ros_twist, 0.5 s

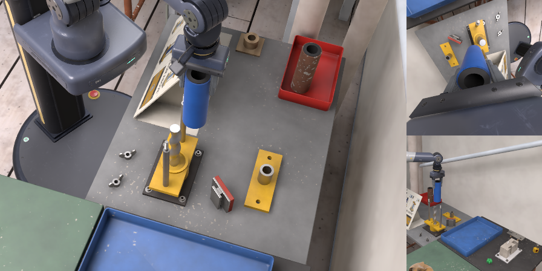R 527 -1 1122, -1 0 -100, -87 -49 0, 57. Base. Camera 1044 -571 2080, -36 42 -83, 70 72 6

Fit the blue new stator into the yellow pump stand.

twist: {linear: {x: -0.048, y: -0.064, z: -0.035}, angular: {x: 0.00, y: 0.00, z: 0.00}}
gripper: {position: 0.047}
cmd_vel: {linear: {x: 0.000, y: 0.000}, angular: {z: 0.000}}
